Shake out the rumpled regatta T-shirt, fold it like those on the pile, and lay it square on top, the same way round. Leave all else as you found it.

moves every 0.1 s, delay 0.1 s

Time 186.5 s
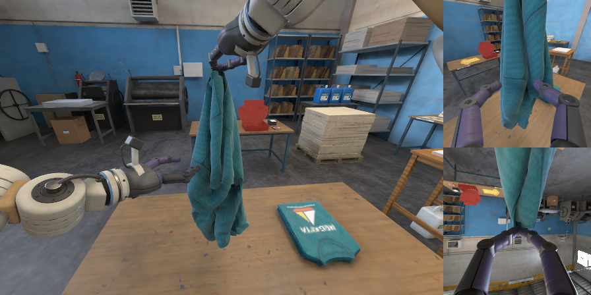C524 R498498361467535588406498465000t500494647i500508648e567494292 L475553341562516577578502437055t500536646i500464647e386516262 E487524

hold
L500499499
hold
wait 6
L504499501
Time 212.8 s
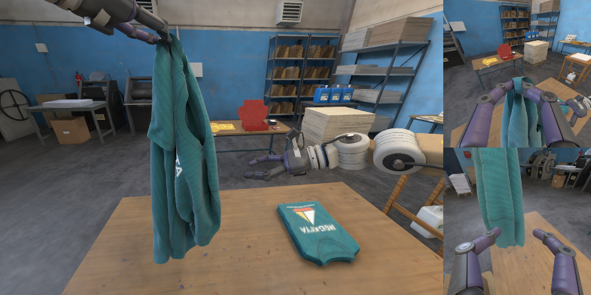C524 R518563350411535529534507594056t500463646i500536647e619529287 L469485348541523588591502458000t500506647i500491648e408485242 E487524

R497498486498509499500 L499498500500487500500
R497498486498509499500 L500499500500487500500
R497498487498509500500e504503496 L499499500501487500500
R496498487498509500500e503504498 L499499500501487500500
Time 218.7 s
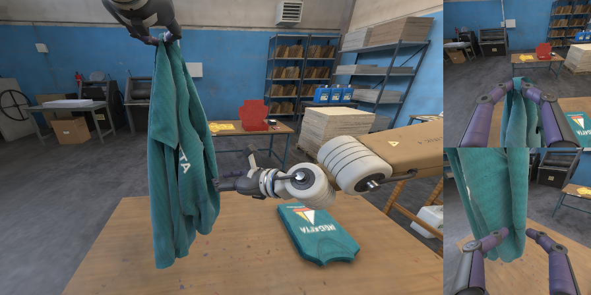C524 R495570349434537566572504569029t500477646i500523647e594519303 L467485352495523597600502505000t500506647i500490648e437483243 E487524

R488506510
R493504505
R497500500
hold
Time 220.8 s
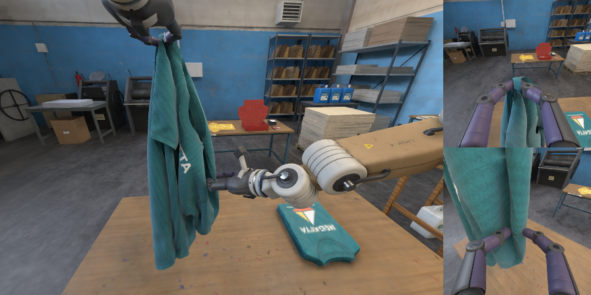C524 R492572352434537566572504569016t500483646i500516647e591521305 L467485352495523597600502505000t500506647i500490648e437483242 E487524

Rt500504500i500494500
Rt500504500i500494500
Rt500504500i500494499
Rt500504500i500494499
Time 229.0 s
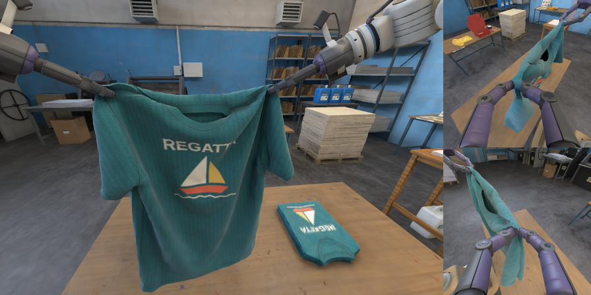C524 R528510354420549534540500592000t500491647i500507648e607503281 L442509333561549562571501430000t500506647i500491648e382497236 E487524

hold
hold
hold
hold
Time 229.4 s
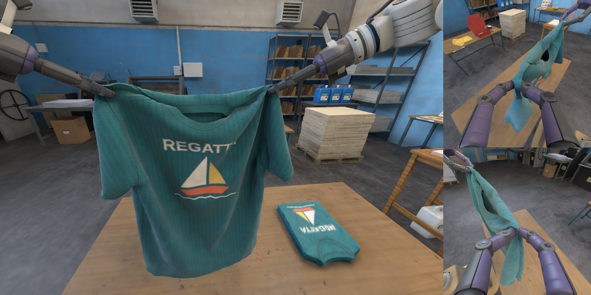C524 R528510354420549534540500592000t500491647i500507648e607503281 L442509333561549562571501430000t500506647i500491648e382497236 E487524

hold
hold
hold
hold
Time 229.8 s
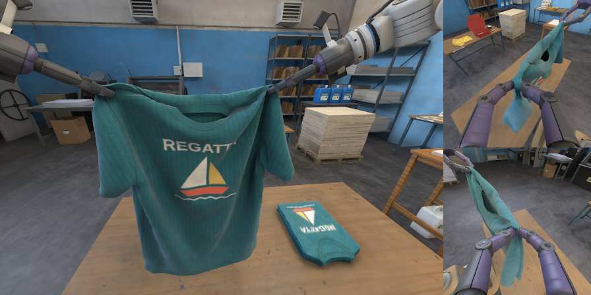C524 R528510353420549534540500592000t500491647i500507648e607503281 L442509333561549562571501430000t500506647i500491648e382497236 E487524

hold
hold
hold
hold
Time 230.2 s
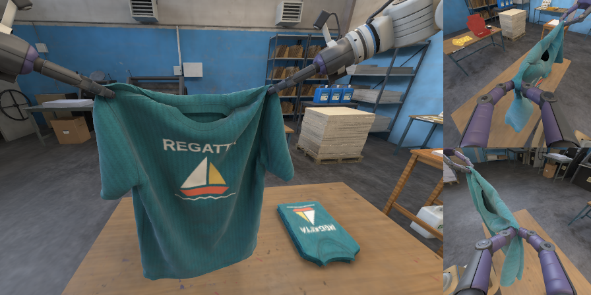C524 R528510353420549534540500592000t500491647i500507648e607503281 L442509333561549562571501430000t500506647i500491648e382497236 E487524

hold
hold
hold
hold
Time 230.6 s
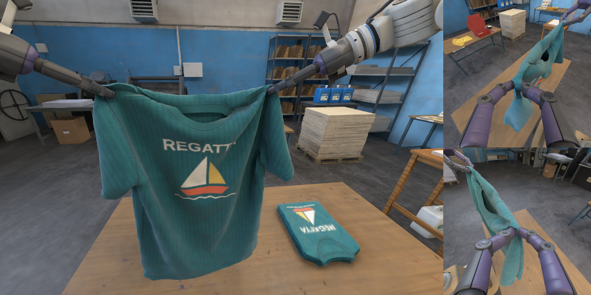C524 R528510353420549534540500592000t500491647i500507648e607503281 L442509333561549562571501430000t500506647i500491648e382497236 E487524

hold
hold
hold
hold
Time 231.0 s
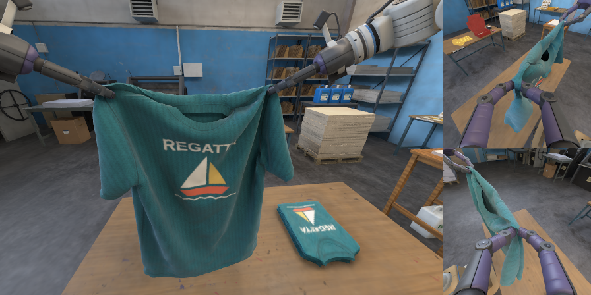C524 R528510353420549534540500592000t500491647i500507648e607503281 L442509333561549562571501430000t500506647i500491648e382497236 E487524

hold
R501483513 L492485512
R503470526 L486474524
R501476521 L488480520
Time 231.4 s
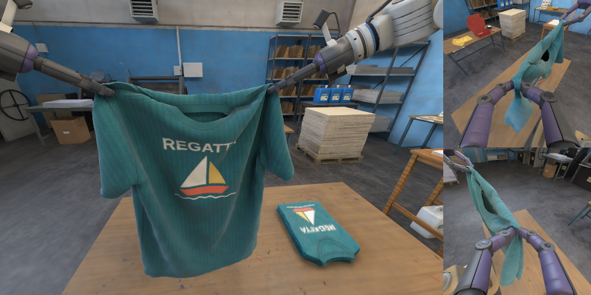C524 R528506358420549534539500592000t500491647i500507648e599499284 L440505337561549562571501430000t500506647i500491648e386495241 E487524

R499495505500500500500 L496497505
R503525482 L505526481
R507551465 L512552461
R509566457 L515567452
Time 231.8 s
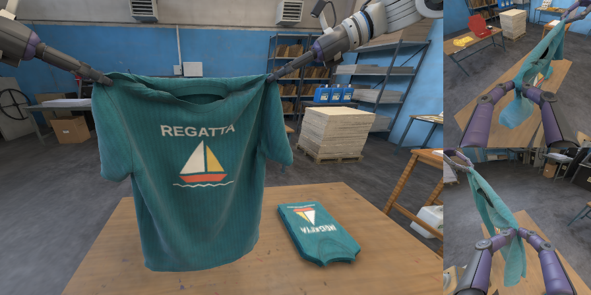C524 R530510357420550534539500592000t500491647i500507648e609505281 L440510336561549562571501430000t500506647i500491648e380499235 E487524

R508565460 L514567455
R504544474 L509545472
R500515492 L503515492
R496477514 L497477514
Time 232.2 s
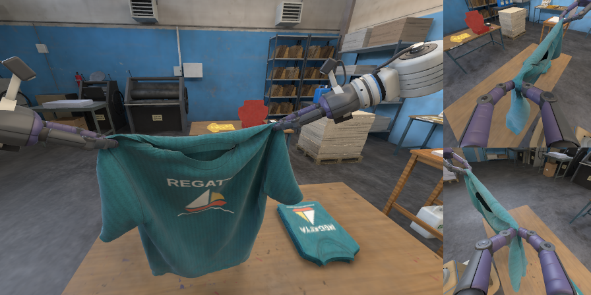C524 R532531345420549535540500592000t500491647i500507648e621518279 L445532322561549563571502430000t500506647i500491648e370508232 E487524

R493447530e463459512 L493448531
R490429538e445445511 L492431539
R492432536e439452510 L493433537e546467523
R495455521e458473507 L496456521
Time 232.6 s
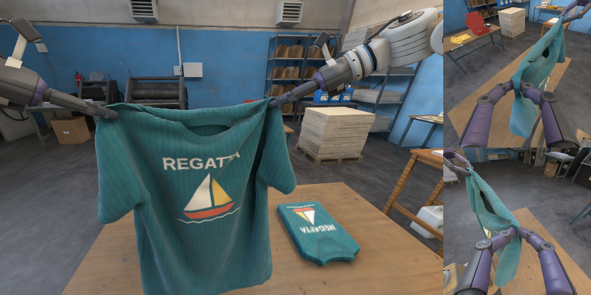C524 R529511358420550533539501592000t500491647i500507648e602499282 L442512335561550561571500429000t500506647i500491648e384497239 E487524

R499486503e488494503 L499485503
R505526481e529520497 L503527482
R510557465501501501500e555542493 L506559466501499500500
R513572457e559553489 L508575458
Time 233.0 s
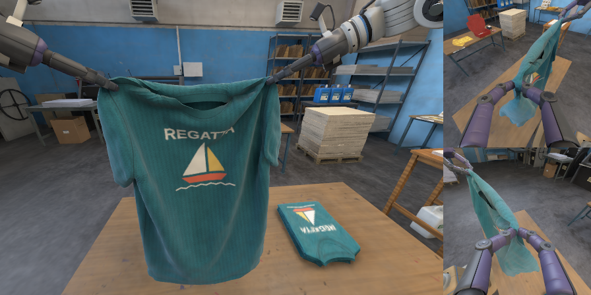C524 R530511357420549534539500592000t500491647i500507648e610505280 L443513334561550562571501430000t500506647i500491648e380499235 E487524

R510560463 L507561464
R505532480 L503533480
R499496502 L497496502
R494459524 L491457523
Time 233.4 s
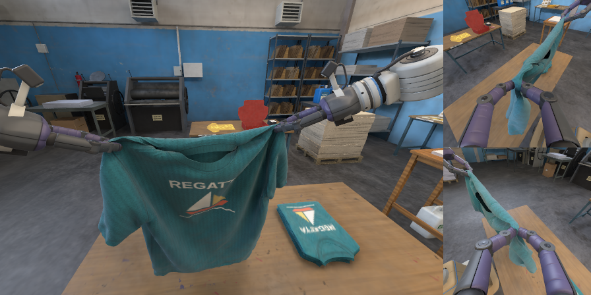C524 R533531347420548535540500592000t500492647i500507648e620516278 L444533324560549563572502430000t500506647i500491648e372506232 E487524

R491436536e451452515 L487431535
R490428539e436448513 L486423537
R493443527e446463509 L490441525
R497469511 L496468510
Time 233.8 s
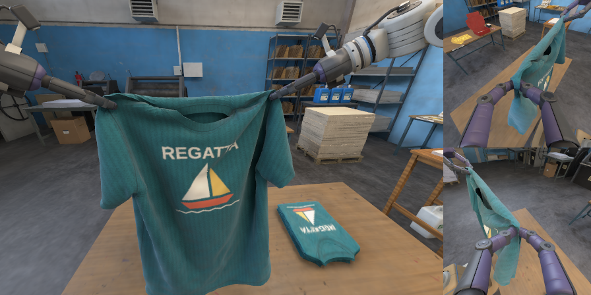C524 R530506361420550533539501592000t500492647i500507648e599498283 L440507338561550562571501429000t500506647i500491648e387495240 E487524

R502509490 L500508490
R507546471e546532494 L504544471
R510567459e559550493 L505565459
R512570457e552553490 L506569457
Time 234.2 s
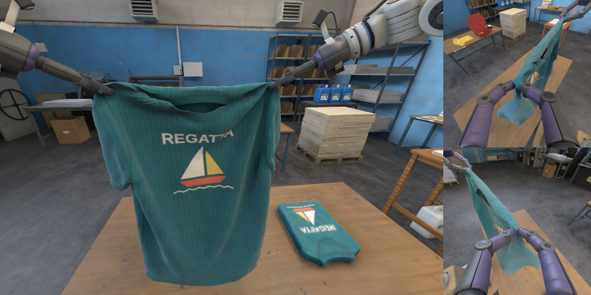C524 R531515355420549535540500592000t500492647i500507648e614508280 L441515332560549563571501430000t500506647i500491648e376501233 E487524

R507548470 L504547470
R502520488 L501519487
R496484509 L497484509
R492458523 L494459524
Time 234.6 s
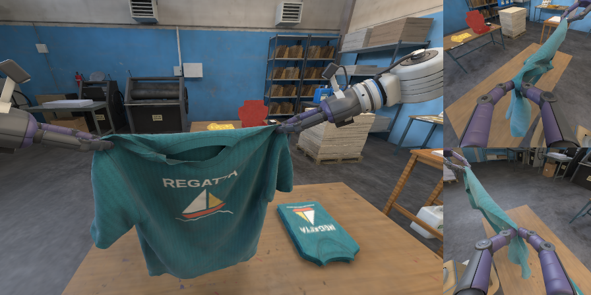C524 R533531347420549535540500592000t500492647i500507648e620516279 L441531324560549563572502430000t500506647i500491648e371506231 E487524

R492457522 L494459525
R495473513 L497474516
R498488503 L499488505
hold
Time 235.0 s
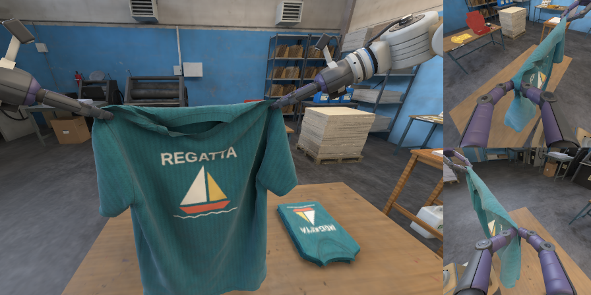C524 R531518354420549534539501592000t500492647i500507648e611507281 L440518332561550562571501430000t500506647i500491648e378501235 E487524

L500497497
R500499499
hold
hold
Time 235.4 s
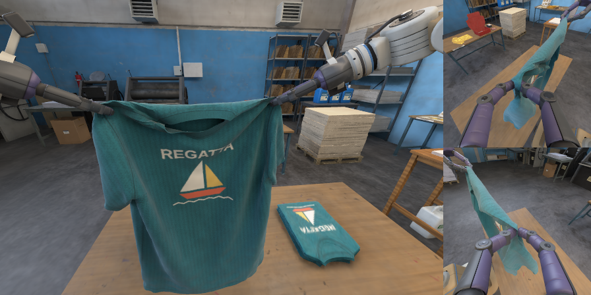C524 R531517355420549534540500592000t500492647i500507648e611507282 L440517333560550562571501430000t500506647i500491648e378501236 E487524

hold
hold
R501498497
R501498497 L501498498
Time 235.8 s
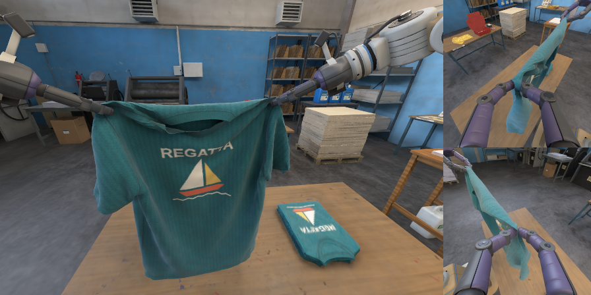C524 R531517355420549534540500592000t500492647i500507648e611507282 L440517332560549562571501430000t500506647i500491648e378501235 E487524

hold
R500499498
hold
hold
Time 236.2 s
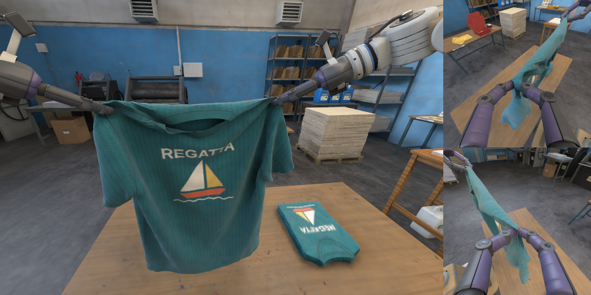C524 R531517355420549534540500592000t500492647i500507648e611508282 L440517333560549562571501430000t500506647i500491648e378501236 E487524

hold
hold
hold
hold
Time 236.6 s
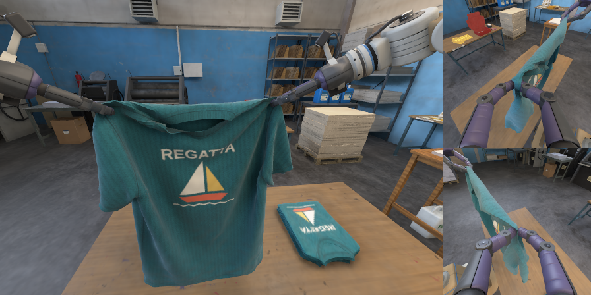C524 R531517355420549534540500592000t500492647i500507648e611508282 L440517333560549562571501430000t500506647i500491648e378501236 E487524

hold
hold
hold
hold
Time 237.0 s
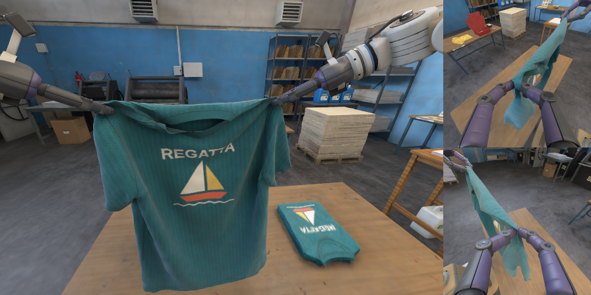C524 R531517355420549534540500592000t500492647i500507648e611508282 L440517333560549562571501430000t500506647i500491648e378501236 E487524

hold
hold
hold
hold
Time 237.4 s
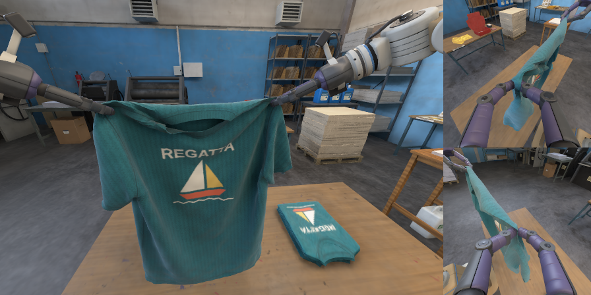C524 R531517355420549534540500592000t500492647i500507648e611508282 L440517333560549562571501430000t500506647i500491648e378501236 E487524

hold
hold
hold
hold
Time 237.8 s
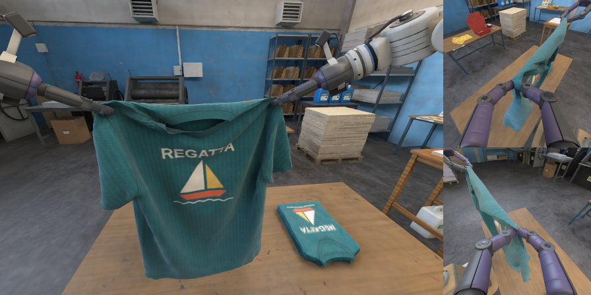C524 R531517355420549534540500592000t500492647i500507648e611508282 L440517333560549562571501430000t500506647i500491648e378501236 E487524

hold
hold
hold
hold
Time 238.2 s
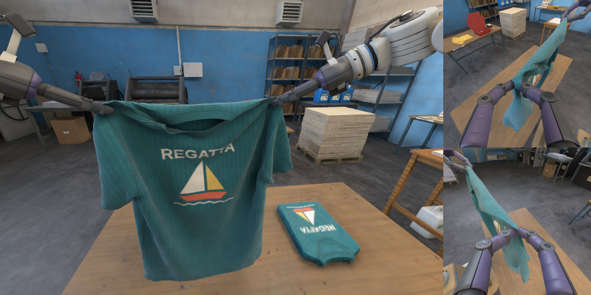C524 R531517355420549534540500592000t500492647i500507648e611508282 L440517333560549562571501430000t500506647i500491648e378501236 E487524

hold
hold
hold
hold
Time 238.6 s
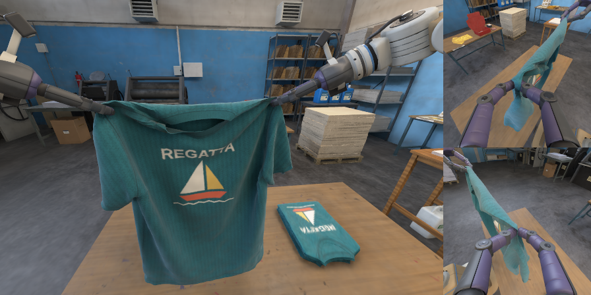C524 R531517355420549534540500592000t500492647i500507648e611508282 L440517333560549562571501430000t500506647i500491648e378501236 E487524

hold
hold
hold
hold
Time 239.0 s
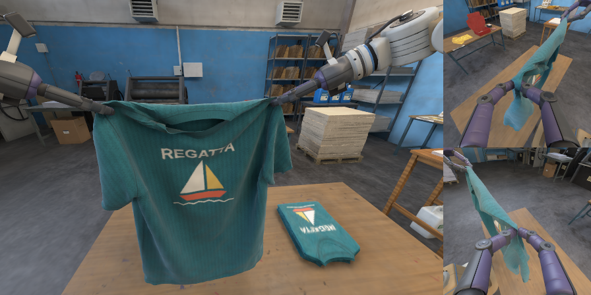C524 R531517355420549534540500592000t500492647i500507648e611508282 L440517333560549562571501430000t500506647i500491648e378501236 E487524

hold
hold
hold
hold
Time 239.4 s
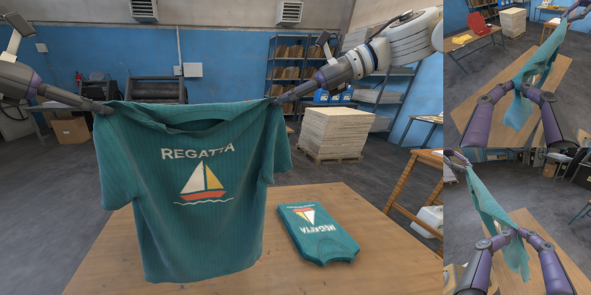C524 R531517355420549534540500592000t500492647i500507648e611508282 L440517333560549562571501430000t500506647i500491648e378501236 E487524

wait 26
B500500502
B502501508
B506503517
B510504528
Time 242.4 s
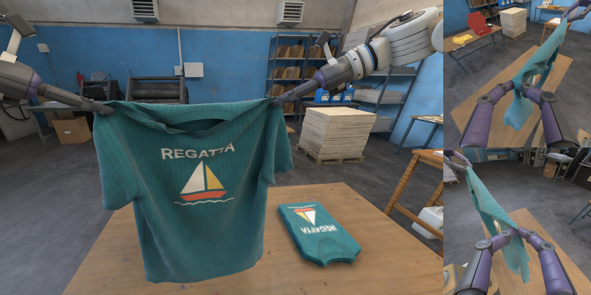C524 R531517355420549535540500592000t500492647i500507648e610508283 L440517333560550562571501430000t500506647i500491648e377501236 E487524

B513506539
B515508550
B518509558
B521510566
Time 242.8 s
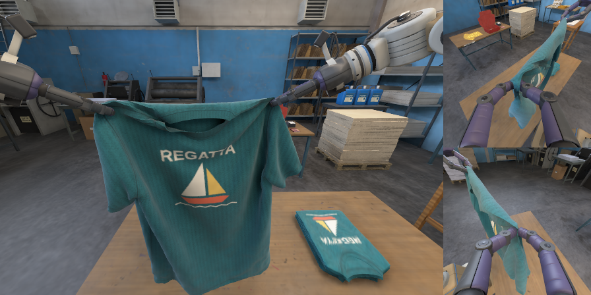C524 R531517355420549534540501592000t500492647i500507648e609507285 L440517333560550562571501430000t500506647i500491648e376501234 E487524

B523511573
B524513578
B525513581
L498499497 B526514583
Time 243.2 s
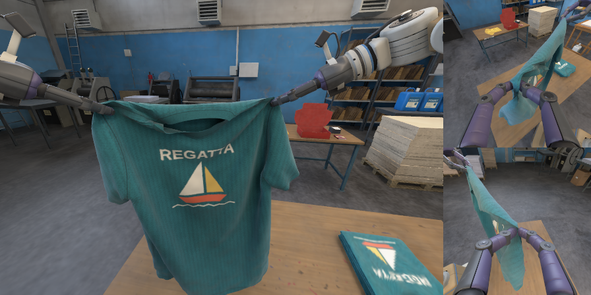C524 R531517355420549534540501592000t500492647i500507648e608507286 L440517333560550562571501430000t500506647i500491648e376501233 E487524

B526514584
B525513582
B525513581
B524513577
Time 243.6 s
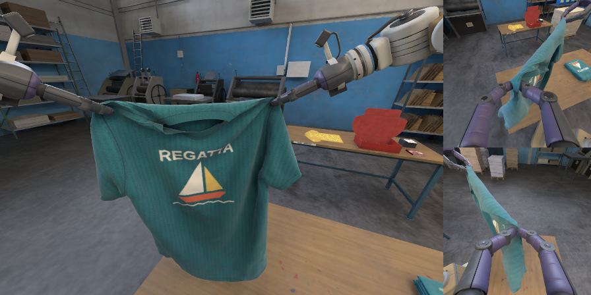C524 R531517354420549534540500592000t500492647i500507648e609508286 L440517332561549562571501430000t500505647i500491648e376501233 E487524

B522511571
B520510565
B518509555
B516508548
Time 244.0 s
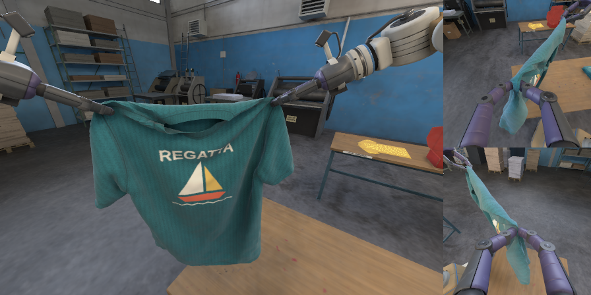C524 R531517354420549534540500592000t500492647i500507648e610507284 L440517332561549562571501430000t500505647i500491648e377501233 E487524

B512506538
B508504526
B505502516
hold
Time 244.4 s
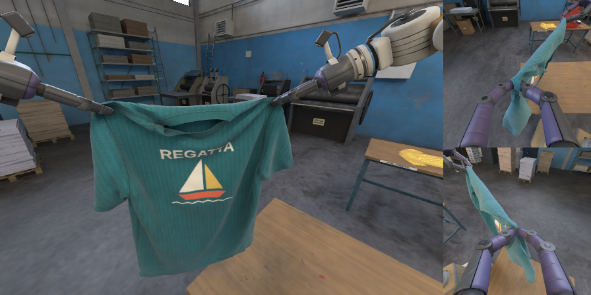C524 R531517354420549534540500592000t500492647i500507648e612508281 L440517332561549562571501430000t500505647i500491648e378501235 E487524

hold
hold
hold
hold
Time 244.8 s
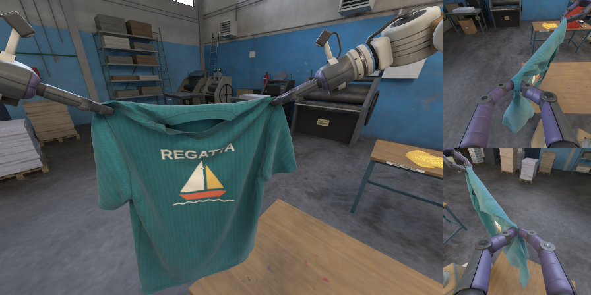C524 R531517355420549535540500592000t500492647i500507648e611508282 L440517332561549562571501430000t500505647i500491648e378501236 E487524

hold
hold
hold
hold
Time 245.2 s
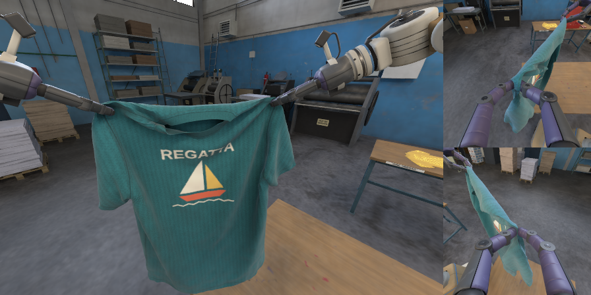C524 R531517355420549534540500592000t500492647i500507648e611508282 L440517332561549562571501430000t500505647i500491648e378501236 E487524

hold
hold
hold
hold
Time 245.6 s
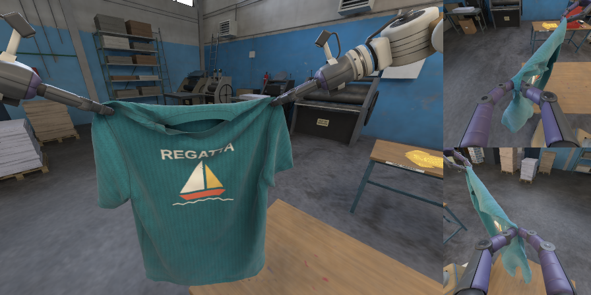C524 R531517355420549534540500592000t500492647i500507648e611508282 L440517333561549562571501430000t500505647i500491648e378501236 E487524

hold
hold
hold
hold
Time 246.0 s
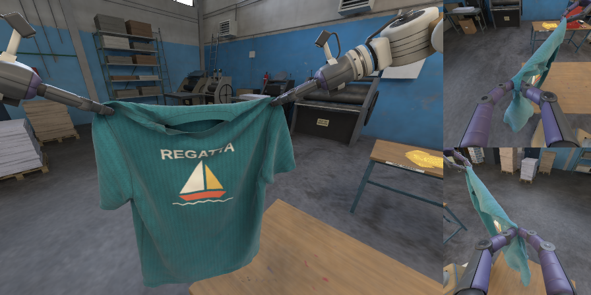C524 R531517355420549534540500592000t500492647i500507648e611508282 L440517332561549562571501430000t500505647i500491648e378501236 E487524

hold
hold
hold
hold
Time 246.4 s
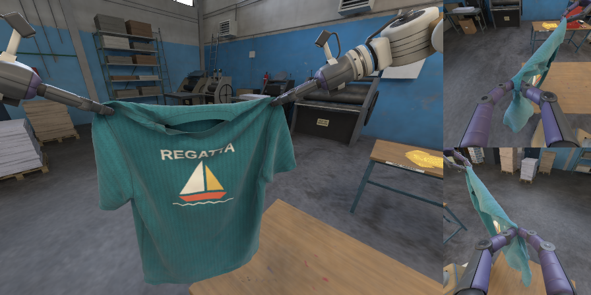C524 R531517355420549534540500592000t500492647i500507648e611508282 L440517332561549562571501430000t500505647i500491648e378501236 E487524

hold
hold
hold
hold
